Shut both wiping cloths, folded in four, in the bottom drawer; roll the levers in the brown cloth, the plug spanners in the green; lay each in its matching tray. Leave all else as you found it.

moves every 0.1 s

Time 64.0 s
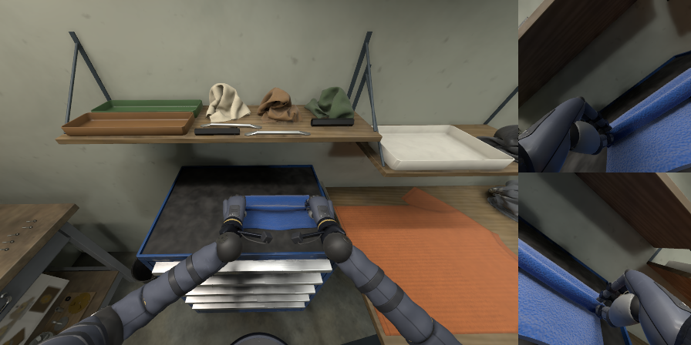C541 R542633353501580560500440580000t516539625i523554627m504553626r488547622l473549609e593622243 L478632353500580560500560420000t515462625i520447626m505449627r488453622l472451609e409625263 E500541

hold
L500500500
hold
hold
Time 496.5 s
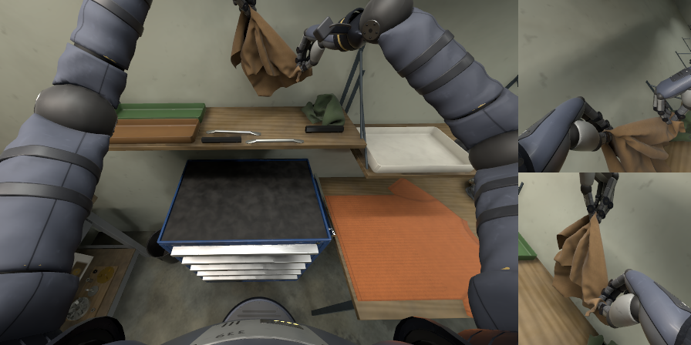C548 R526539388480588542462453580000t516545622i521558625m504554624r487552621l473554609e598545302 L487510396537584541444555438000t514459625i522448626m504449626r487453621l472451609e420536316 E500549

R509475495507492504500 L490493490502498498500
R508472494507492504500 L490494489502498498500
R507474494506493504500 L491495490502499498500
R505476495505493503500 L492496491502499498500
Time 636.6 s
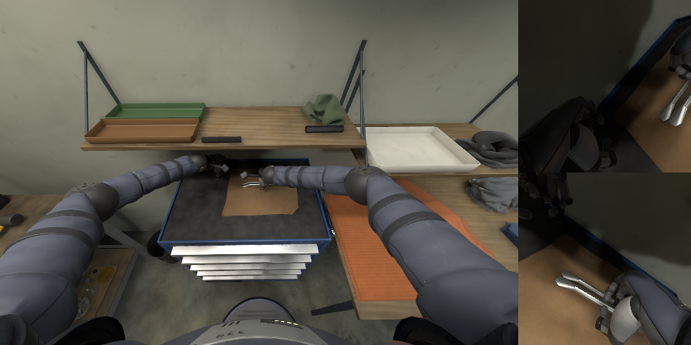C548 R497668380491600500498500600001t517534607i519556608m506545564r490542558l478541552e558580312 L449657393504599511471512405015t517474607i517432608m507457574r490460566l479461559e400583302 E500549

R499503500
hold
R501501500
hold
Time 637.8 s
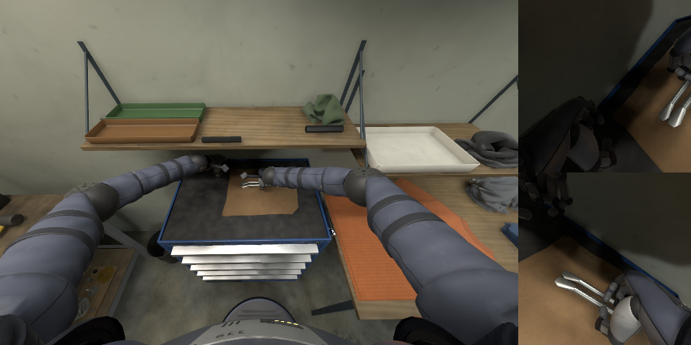C548 R497668380490600501498499600002t518533607i519555607m506545564r490542558l478541552e558581312 L449657393504599512471512405015t517474607i517432608m507457574r490460566l479461559e400583302 E500549

Rt500495500i499505500
Rt500492501i499511501m500500502r500500502l500500502
Rt500496500i498513501m500499505r500500503l500500503
Rt499498499i498512501m500499507r500499504l500500503
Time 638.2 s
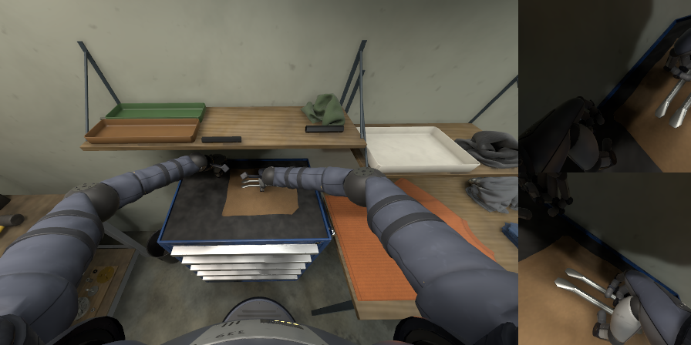C548 R497668380490600501498499600014t518526608i517566607m506544568r490542560l478541555e558581312 L450657393504599511471512405015t517474607i517432608m507457574r490460566l479461559e400583302 E500549

Ri499508501m500499507r500500504l501498504
Rt500500499r500500502
Rm500500503r500500502l501499503
Ri499501502r500500502
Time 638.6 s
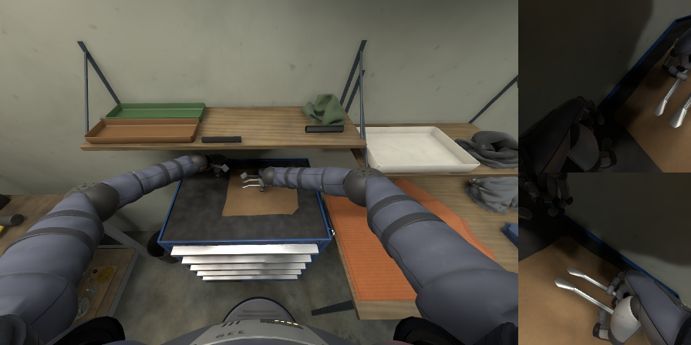C548 R497669380490600501498499600016t517526606i517571607m506543574r490541564l479539558e558581312 L449657393504599512471512405015t517474607i517432608m507457574r490460566l479461559e400583302 E500549

Ri499499502
Ri500499501r500499501l500500501
Ri500498501r500499501
Ri500498500
Ri500498500
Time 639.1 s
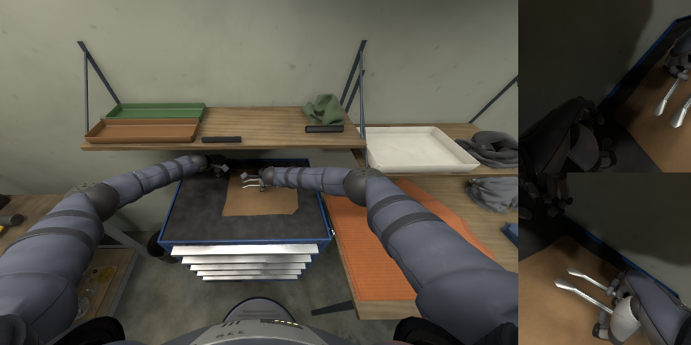C548 R497668380490600501498499600015t517526606i517569608m506543574r490540565l478539559e558581312 L449657393504599511471512405015t517474607i517432608m507457574r490460566l479461559e400583302 E500549

Ri500498500r500500501
hold
hold
R500499500i500499500
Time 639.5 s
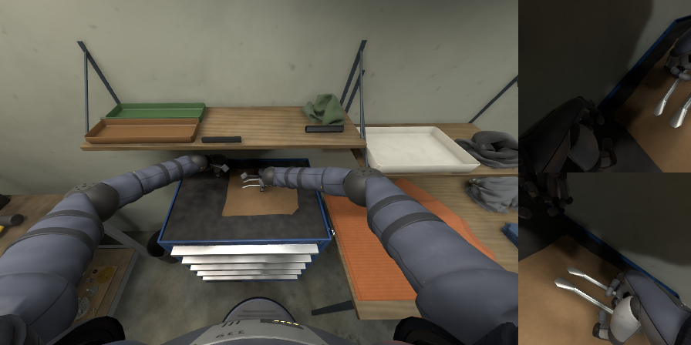C548 R497669380490600501498499600014t517526606i517567608m506543574r490540566l478539560e558581312 L449657393504599511471512405015t517474607i517432608m507457574r490460566l479461559e400583302 E500549

R501495499500499499500
R502489499501499498500
R505483499502500496500
R509480499502500496500
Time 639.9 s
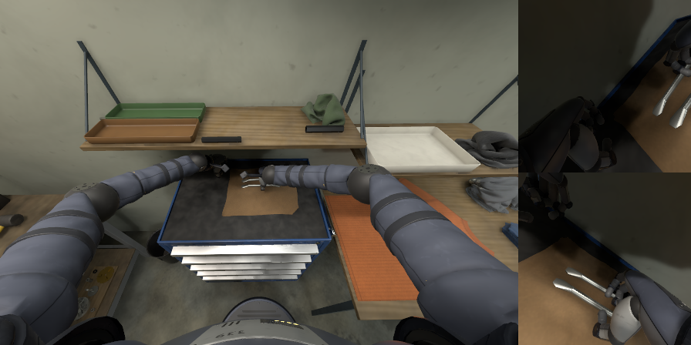C548 R498664380494600502497498600014t517526606i517567608m506543574r490540566l478539560e560578312 L449657393504599511471512405015t517474607i517432608m507457574r490460566l479461559e400582302 E500549

R517483502503499496500e515485503
R523487505503499497500e518487501
R528491507503499498500e520491499
R529494509503499499500e521493497
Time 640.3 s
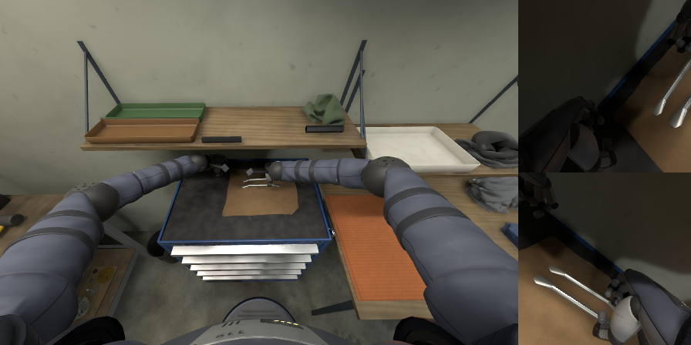C548 R507658382498600506496493600014t517526606i517567608m506543574r490540566l478539560e568573313 L450657393504599511471512405015t517474607i517432608m507457574r490460566l479461559e400582302 E500549

R529497510503499499500e518495497
R528498511503499499500
R526500512502498499500
R525501513502498500500
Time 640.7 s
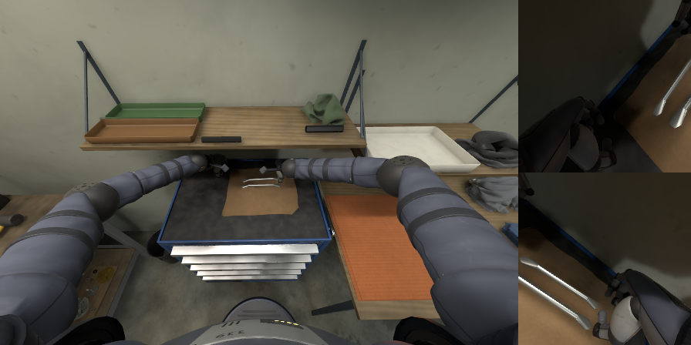C548 R519657387499599510493490599014t517526606i517567608m506543574r490540566l478539560e574571312 L449657393504599511471512405015t517474607i517432608m507457574r490460566l479461559e400582302 E500549

R523502513502498500500
R521502513502498500500
R517502511501498500500
R513501508501499500500
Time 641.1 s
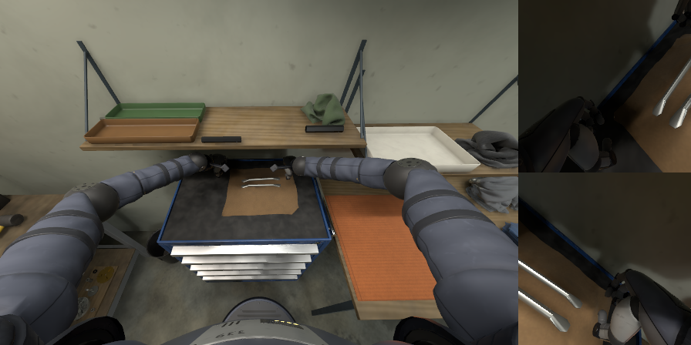C548 R528658392499599513490487599014t517526606i517567608m506543574r490540566l478539560e577572310 L449657393504599511471512405015t517474607i517432608m507457574r490460566l479461559e400582302 E500549

R506500504
R502500501
hold
hold
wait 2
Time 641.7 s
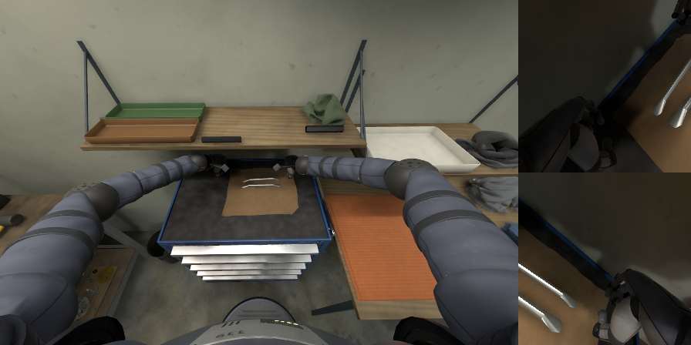C548 R530658393499599513490487599014t517526606i517567608m506543574r490540566l478539560e578572310 L449657393504599511471512405015t517474607i517432608m507457574r490460566l479461559e400582302 E500549

Re501499502 L500499500e497503500
R499499500e503500502 Le496506500
Re505503501 Le495507500
Re506504501 Le494507500
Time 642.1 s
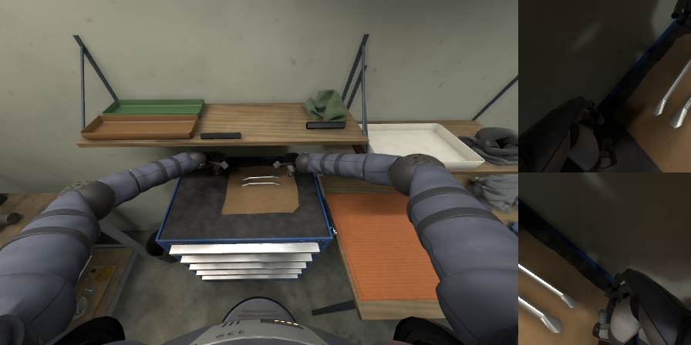C548 R530654393499599513490487599014t517526606i517567608m506543574r490540566l478539560e579568311 L449652393504599511471512405015t517474607i517432608m507457574r490460566l479461559e398580302 E500549

Re506505501 Le494509500
Re507505500 Le494510500
R501499500e507506500 Le494510500
Re506506500 Le494511500
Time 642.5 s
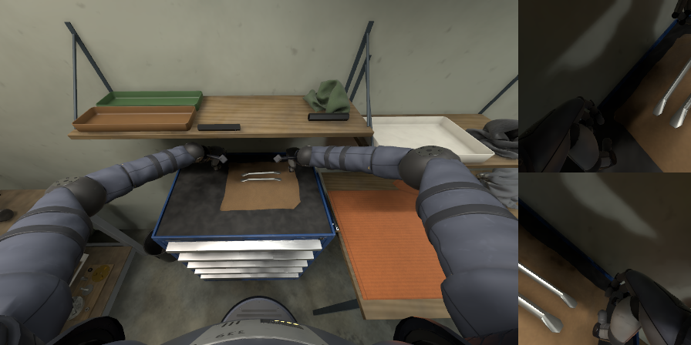C548 R530647393499599513490486599014t517526606i517567608m506543574r490540566l478539560e581564311 L449645393503599512471512405015t517474607i517432608m507457574r490460566l479461559e395577302 E500549

Re506506500 Le494511500
Re506507500 Le495511501
Re506508499 Le495511500
Re505507499 Le496511500
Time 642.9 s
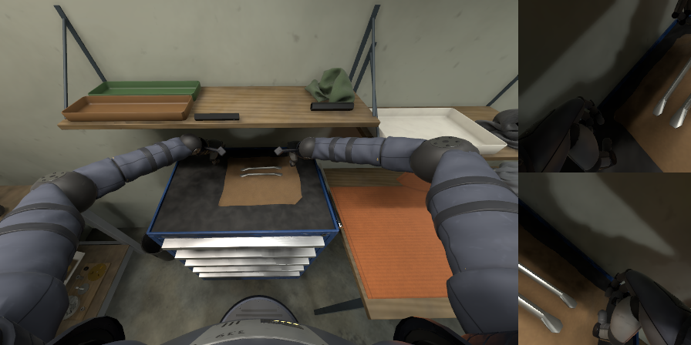C548 R530637393499599513490487599014t517526606i517567608m506543574r490540566l478539560e584557310 L449635393504599512471512405015t517474607i517432608m507457574r490460566l479461559e393572302 E500549

Re504506499 Le497510500
R500500500e503506499 Le497508501
Re503505499 L500500500e497507501
Le498506500
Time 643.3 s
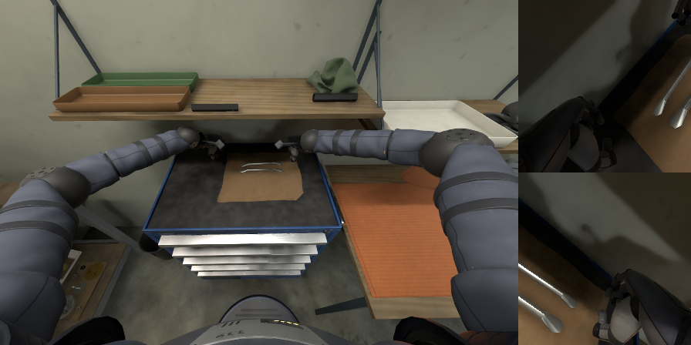C548 R530630393499599513490486599014t517526606i517567608m506543574r490540566l478539560e585552310 L449628393504599511471512405015t517474607i517432608m507457574r490460566l479461559e392569302 E500549

R500500500e501503500 Le499504500
hold
L500501499
hold
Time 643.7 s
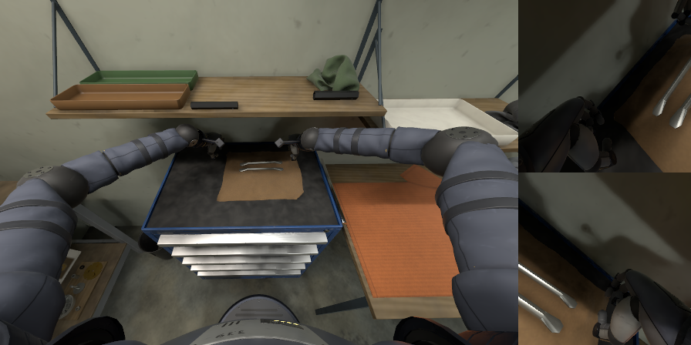C548 R530628393499599513490487599014t517526606i517567608m506543574r490540566l478539560e586552310 L449627393504599511471512405015t517474607i517432608m507457574r490460566l479461559e391569302 E500549

hold
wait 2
Lt500502503i499497505m500500503r500500501
Lt501510512i499486514m499499518r500502511l500500502
Lt501522517i501472516m498480540r499492536l501501523
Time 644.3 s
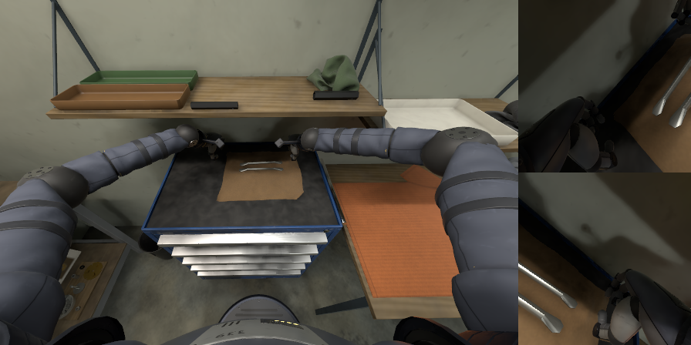C548 R530629393499599513490487599014t517526606i517567608m506543574r490540566l478539560e586552310 L449627393504599511471512405026t518481615i516422619m506457587r490462573l479462561e391569302 E500549

Lt500530513i504470509m498450544r496460553l498479545
Lt498527504i505482502m499441529r498435541l491445542
Lt497516499m500457510r499443517l492441520
Li501496499r501474501l495457497
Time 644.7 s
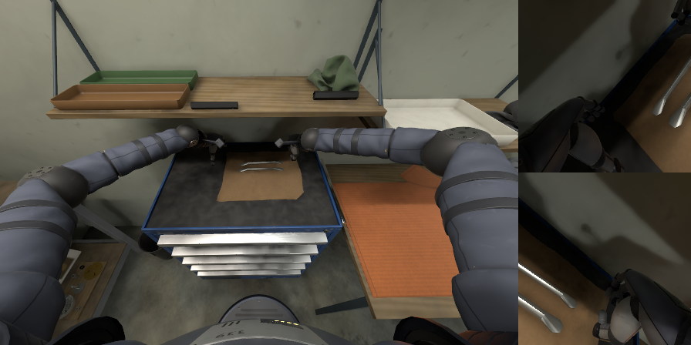C548 R530629393499599513490487599014t517526606i517567608m506543574r490540566l478539560e586552310 L449627393504599511471512405096t516511623i521398625m504397626r487399623l471408608e391569302 E500549

Lr500490498l500482493
Ll501492496
Ri500501500
Rt500498503i499504504m500500503
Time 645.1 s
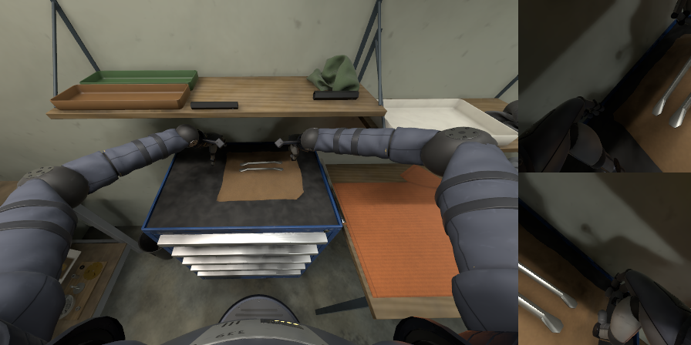C548 R530629393499599513490487599014t517526606i517567608m506543574r490540566l478539560e586552310 L449627393504599511471512405096t515512623i521395624m504394626r487393621l472395602e391569302 E500549

Rt501489513i499515514m499501518r500496509l501499503
Rt501476517i500528516m498519540r499505534l501499522
Rt499470513i504531510m498550545r497540553l498520545
Rt497473504i505519503m499559530r497568542l491554541
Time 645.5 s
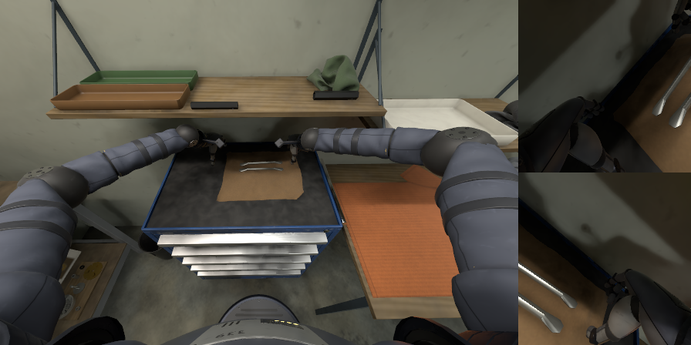C548 R530629393499599513490487599074t517498625i518600625m504575622r487560615l478547597e586552310 L449627393504599511471512405096t515512623i521395624m504394626r487393621l472396602e391569302 E500549

Rm500543510r498558519l492559520
Ri502503499m500520500r501527502l496539500
Rm500506499r501509498l501517495
Rl501508496
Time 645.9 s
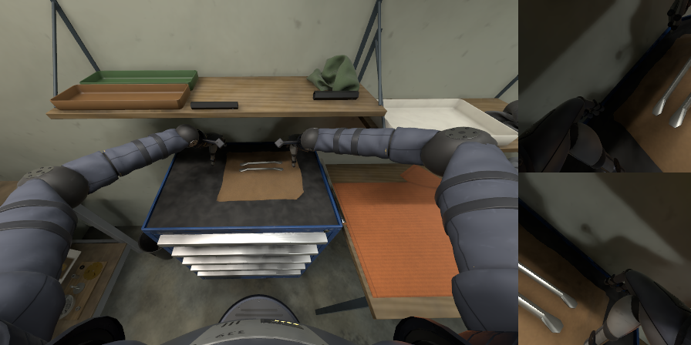C548 R530629393499599513490487599096t515488623i521602625m504606625r487605622l472600605e586552310 L449627393504599511471512405096t515512623i521395624m504394626r487393621l472396602e391569302 E500549

Rt500503501i500498500m500497500r500500499l500498501 Lt500497501i500506502m500503500r500504500l500502501
R500500501t500511501i500490500m500488500r500489500l500490505 L503499501499499500500t500489501i500516501m500511499r500512500l500508504
R500501503499500500500m500488500r500488500 L505499502499498500500i500515501m500511500r500513500l500508504
R499501504t500512500i500493499m500488500r500488500l500490503 L508500503499497500500t500488500i500511500m500512500r500512500
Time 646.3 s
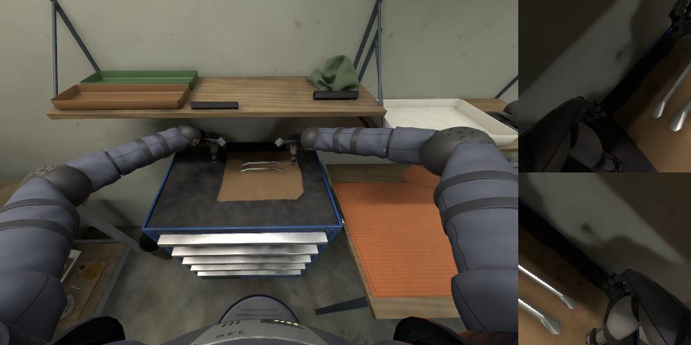C548 R530629394499599512490487599080t515499624i521592626m504595625r488595622l472591608e585552310 L451627394503599510473511404079t515501624i521410625m504405625r487406621l472403606e392569303 E500549

R499500506498501500500t500511500i500492499m500488500r500488500l500488501 L509501503499496501500t500489500i500511500m500512500r500513500l500506503
R499500507498502500500t500513500i500489500m500488500r500488500l500487500 L511501504499496501500t500487500i500512500m500512500r500513500l500512503
R499501507498502500500t500513500i500489500m500488500r500488500l500489500 L512501505498495500500t500487500i500511500m500512500r500512500l500518502
R499502506498502500500t500511500i500488500m500488500r500488500l500496500 L513501504498495500500t500489500i500510500m500512500r500512500
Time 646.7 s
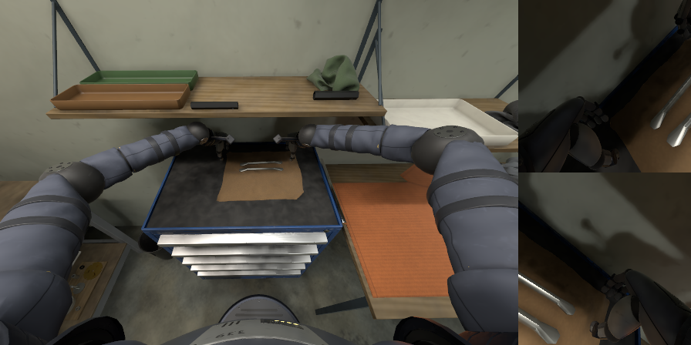C548 R529629397499600509493491599051t515514624i521580626m504580625r488580622l472576609e582552312 L456627395502600508479508403049t515486624i521424626m504420625r487421621l472420609e397569306 E500549

R500502507498501500500t500510500i500489500m500489500r500493500l500497500 L512502504499495501500t500490500i500505500m500511500r500505500l500510500
R500502506498501500500t500504500i500494500m500495500r500495500l500498500 L510503504499495501500t500493500i500504500m500505500r500505500
R499502505498502500500t500503500i500497500m500497500r500497500 L510503503498495500500t500497500m500503500
R499503504498502499500t500500499i500498500 L509503503498494500500t500501500
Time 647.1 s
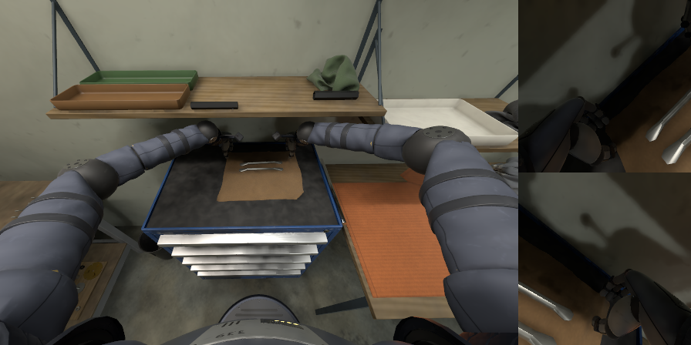C548 R529630399499600506495494600036t515520624i521572626m504572625r488572622l472574609e578553313 L460629397501600506486506401035t515479624i521429626m504428625r487428621l472426609e403570309 E500549

R498503503498501499500t500507499i500495499m500497499 L509504504498495500500t500494499i500504499m500503499
R499504503498501500500t500502500i500499500m500499500 L508505504498495501500t500498500i501500500m500501500
R499506503498501500500t500508499i500497499m500498499 L508505503499495501500t500499500
R500507502t500499500i500502500m500501500 L508508502499496500500i500498500
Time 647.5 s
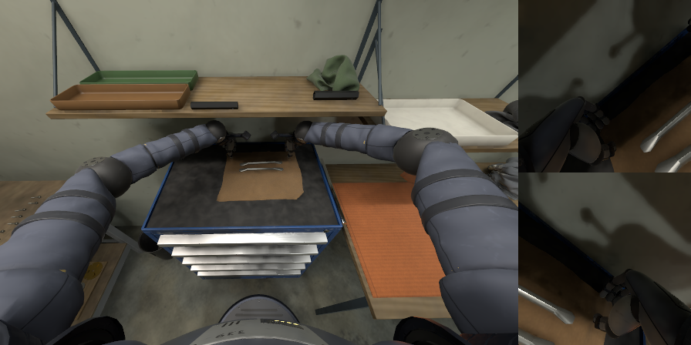C548 R528632400500600503496497600030t515524624i521569625m504570625r488572622l472573609e575555314 L463630398500600504493504400032t515476624i521430625m504429625r487428621l472426609e409571311 E500549

R500505501499501500500i500502500 L505511502498497500500
R500504501 L503510502
R500504501t500498501 L503507501500499500500
L502504500500499500500
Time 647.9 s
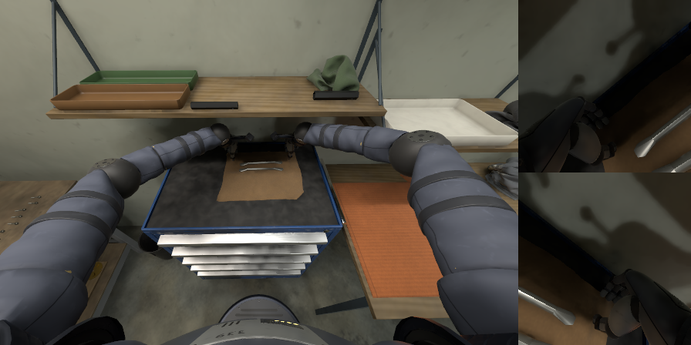C548 R529635401500600502497498600033t515523624i521570625m504571625r488572622l472573609e574557314 L465635399500600502497502400033t515477624i521429625m504429625r487428621l472426609e413573312 E500549

hold
hold
hold
R500501500499500500500 L499501500
R500505500498500500500 L499504500499500500500
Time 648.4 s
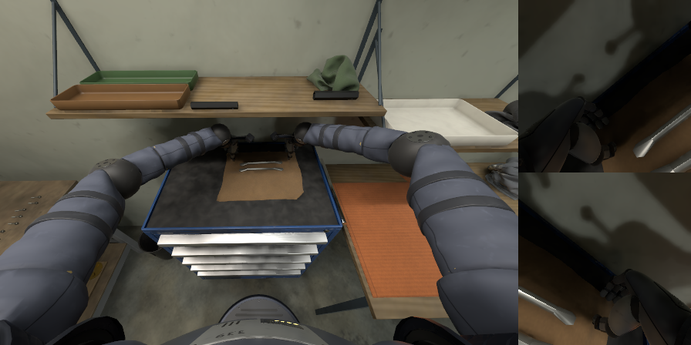C548 R529635401500600501497499600033t515522625i521570625m504571625r488572622l472573609e574557314 L465635399500600501497501400033t515477624i521429625m504429625r487428621l472426609e414573312 E500549

R500507500 L500506500
R500506500 L501505500
R500505500 L500505500
R500505500 L500505500
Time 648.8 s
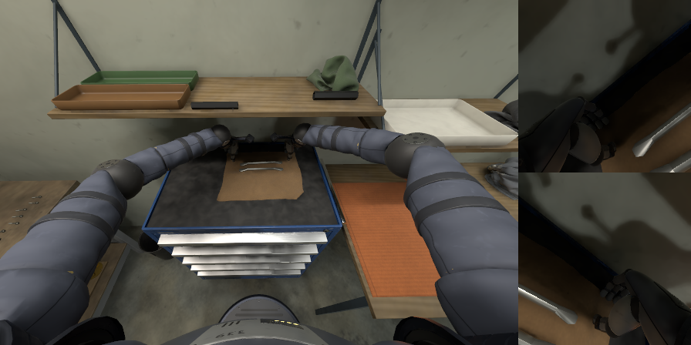C548 R528636401500600501497499600033t515523624i521570625m504571625r488572622l472573609e572558315 L465636400500600501497501400033t515477624i521429625m504429625r487428621l472426609e415574313 E500549

Lm499499500
L500506500
R501506501
hold
Lt501501501i501500501
L500506501t502501501
Ri500501501
Lt502502500
hold
Rt501499500
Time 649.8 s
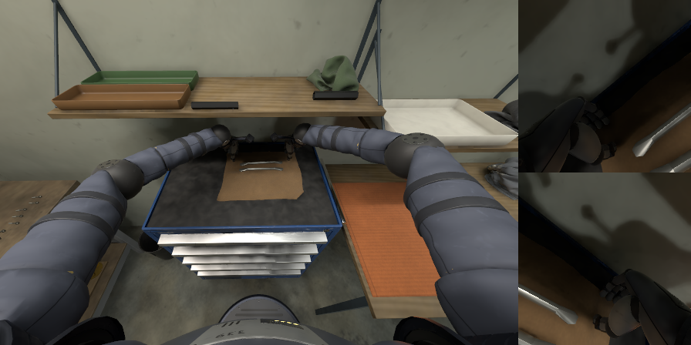C548 R529636401500600501497499600033t515523624i521570626m504571625r488572622l472573609e573559315 L465636400500600501497501400033t515477624i521430626m503429625r487428621l472426609e415574313 E500549

hold
Rt500505500i500494500m500496501r500495500l500495500 Lt500496500i500507499m501505500r500505500l500505500
hold
R500506500i500493499m500495500r500495500l500495500 Lt500495500m500505500r500505500l500505500
R501506499t500505500i500493500m500494500r500495500l500495500 L500506499t500495500i500504500m500505500r500505500l500505500
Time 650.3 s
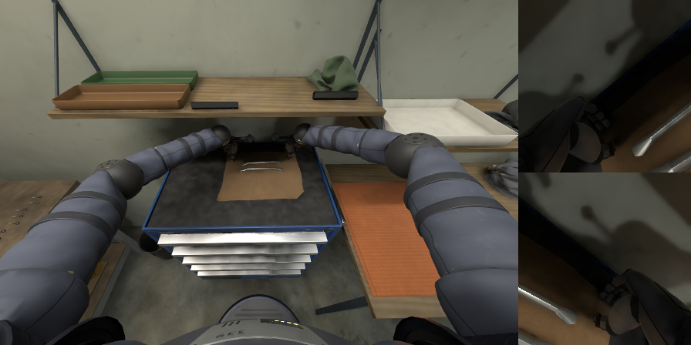C548 R528636401500600501497499600024t515526624i521565626m504567625r488567622l472569609e572559316 L465636400500600501497501400026t515475624i521436625m504434625r487433621l472431609e415574313 E500549

R501506499i500494500m500495500r500495500l500495500 Li500504500m500505500r500505500l500506500
R501506499t501504500i500495500m500495500r500495500l500494500 L499506499t501495500m500505500r500505500l501506500
R501506498t500505500i500494500m500495500r500495500l500494500 L499506499t501495500i500504500m500505500r500505500l501506500
R501506498t500505500i500494500m500495500r500495500l500494500 L499506498t501495500i500504500m500505500r500505500l500506500
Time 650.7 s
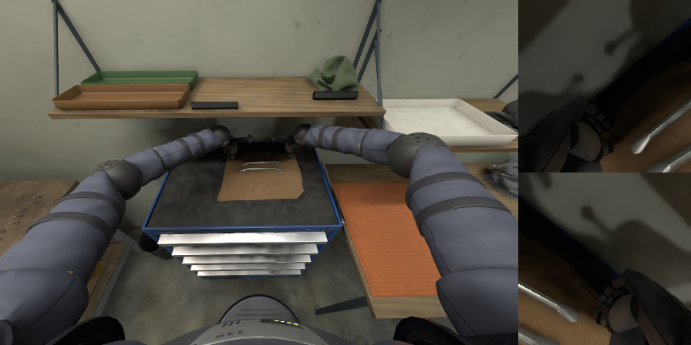C548 R528636400500600501497499600013t515531624i521558626m504560625r488561622l472561609e573558315 L465636399500600501497501400016t515471624i521440625m504440625r487439622l473439610e414574312 E500549

R501506498t500505500i500494500m500495500r500494500l501494500 Lt500495500i500504500m500505500r500505500l500506500
Rt500506500i500493499m500495500r500494500l501494500 L499506499t500495500i500504500m500505500r500505500l500506500
R501506499t500506500i500494499m500495500r500494500l500494500 L499506499t500494500i500504500m500505500r500505500l500506500
R501506498t500506500i500495499m500495500r500494500l500494500 L499506499t500494500i499504500m500505500r500505500l500506500
